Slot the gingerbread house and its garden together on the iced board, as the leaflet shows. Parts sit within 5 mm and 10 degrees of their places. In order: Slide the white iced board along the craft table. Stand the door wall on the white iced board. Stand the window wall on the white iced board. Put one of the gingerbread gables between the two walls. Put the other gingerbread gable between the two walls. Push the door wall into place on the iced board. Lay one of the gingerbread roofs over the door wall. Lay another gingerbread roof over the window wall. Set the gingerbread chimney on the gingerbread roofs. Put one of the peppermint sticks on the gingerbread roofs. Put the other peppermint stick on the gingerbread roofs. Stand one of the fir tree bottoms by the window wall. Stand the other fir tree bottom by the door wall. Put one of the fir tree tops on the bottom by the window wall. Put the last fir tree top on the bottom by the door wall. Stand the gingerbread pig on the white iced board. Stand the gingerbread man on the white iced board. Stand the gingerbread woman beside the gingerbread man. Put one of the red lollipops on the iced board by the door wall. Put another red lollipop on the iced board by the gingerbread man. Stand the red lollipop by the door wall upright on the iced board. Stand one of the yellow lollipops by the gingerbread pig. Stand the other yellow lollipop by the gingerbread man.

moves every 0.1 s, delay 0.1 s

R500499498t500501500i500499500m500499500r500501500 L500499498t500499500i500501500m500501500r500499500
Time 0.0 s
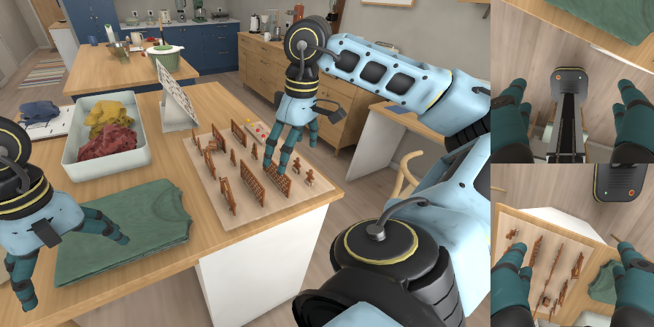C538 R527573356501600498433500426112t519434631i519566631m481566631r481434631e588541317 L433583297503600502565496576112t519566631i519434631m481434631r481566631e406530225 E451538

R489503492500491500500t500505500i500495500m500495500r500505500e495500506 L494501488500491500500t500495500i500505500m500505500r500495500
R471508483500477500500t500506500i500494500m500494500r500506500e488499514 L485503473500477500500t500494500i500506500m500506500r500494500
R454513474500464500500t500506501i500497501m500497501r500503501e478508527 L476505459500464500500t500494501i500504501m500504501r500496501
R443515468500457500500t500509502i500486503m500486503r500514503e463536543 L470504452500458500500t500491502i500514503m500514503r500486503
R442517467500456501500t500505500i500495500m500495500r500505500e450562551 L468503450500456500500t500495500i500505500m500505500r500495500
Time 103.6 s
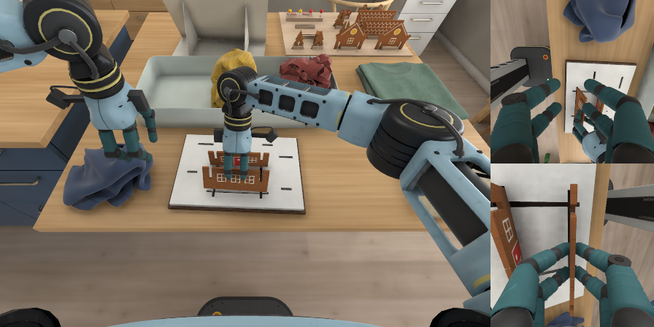C555 R494624331497594465497465406000t519493630i519509630m481507630r481492630e560563304 L450582320502600504498496600029t518523631i519477631m481477631r481522631e387532275 E500555

R501506499
R501504499
R501502500
R502501499504500499500
R502500497508500499500
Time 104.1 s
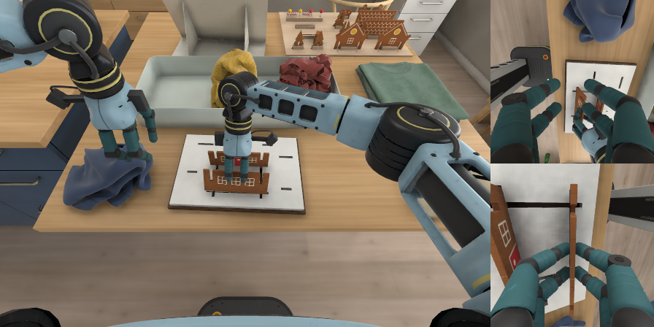C555 R494627331497594465497465406000t519493630i519509630m481507630r481492630e560564304 L450582320502600504498496600029t518523631i519477631m481477631r481522631e387532275 E500555

R501498493514500499500
R501497489518500500500
R503498486521500500500
R504500485520500499500
R503501489515499499500
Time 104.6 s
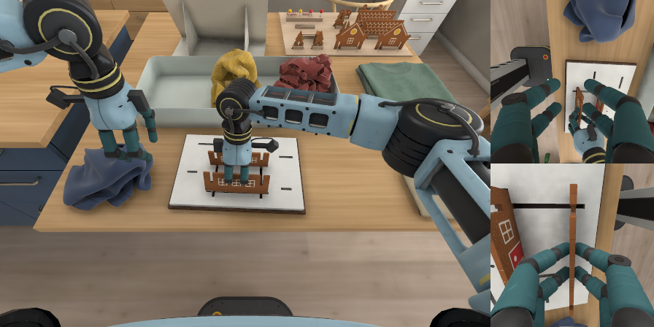C555 R495626329499599485497485401000t519493630i519508630m481507630r481492630e566562304 L450582320502600504498496600029t518523631i519477631m481477631r481522631e387532275 E500555

R501502492509499498500
R499503496504500497500
R498503498
R499504498500500498500
R500503499
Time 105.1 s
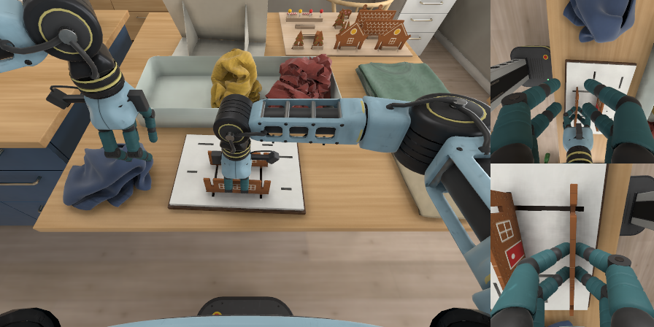C555 R495627326502600499497499400000t519493630i519508630m481507630r481492630e568560304 L450582320502600504498496600029t518523631i519477631m481477631r481522631e387532275 E500555

hold
hold
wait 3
R500500498
hold
hold
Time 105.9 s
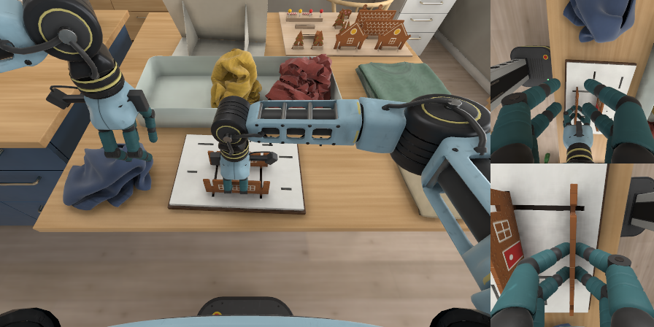C555 R494628326503600499497499400000t519493630i519508630m481507630r481492630e567560304 L450582320502600504498496600029t518523631i519477631m481477631r481522631e387532275 E500555

hold
R501499498t500508497i500486493m500484492r500515492
R501498498t499500500i500499500m500501500r500501500
R501497499t500498500i500502500m500502500r500498500
R501493499t500496500i500504500m500504500r500496500
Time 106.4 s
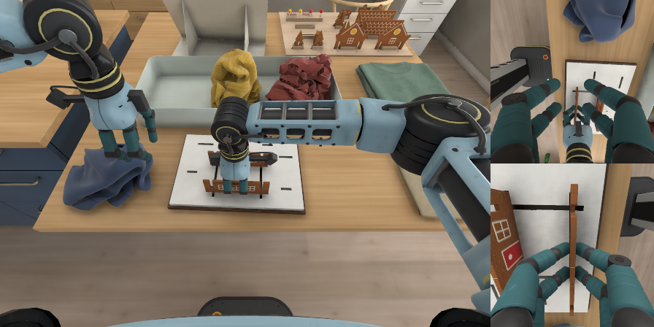C555 R494628326503600499497499400001t519492631i519509630m481508630r481491630e567560304 L450582320502600504498496600029t518523631i519477631m481477631r481522631e387532275 E500555

R501476499t500489500i500511500m500511500r500489500
R503458499t500486500i500514500m500513500r500486500
R512449498t500490500i500509501m500510500r500490501
R524450497r500495501
R539458495m500502500
